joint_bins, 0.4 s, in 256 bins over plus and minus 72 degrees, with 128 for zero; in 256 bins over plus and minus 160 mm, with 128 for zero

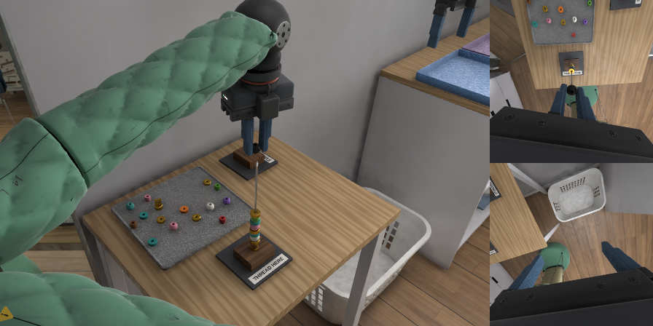R joints -9 122 27 113 -55 90 -146, 594 -441 363, 0 0 -100, 0 -100 0, 110. L joints 114 47 -87 122 114 -99 65, 580 143 296, 1 0 -100, -21 -98 -1, 19. Torso joints 485. Base. Camera 106 528 712, 64 -49 -60, -60 -80 1

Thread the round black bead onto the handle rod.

128 128 128 128 128 128 128 255 127 128 128 130 128 129 129 38 128 128 128 128
